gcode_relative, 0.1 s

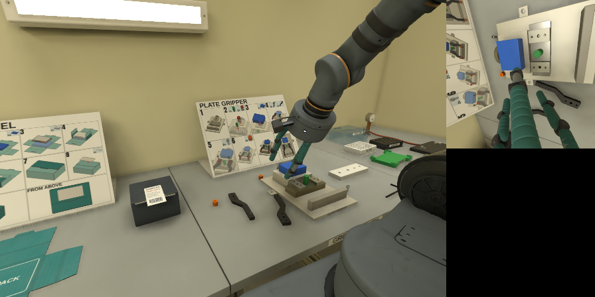R 455 -148 957, 48 0 -88, -69 -62 -38, 69. Base. Camera -21 238 1222, 88 -34 -34, -38 -93 -4

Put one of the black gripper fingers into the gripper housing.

G91 G1 X-14.1 Y13.8 Z-5.2 A-3.1 B2.5 C9.4 S55.2
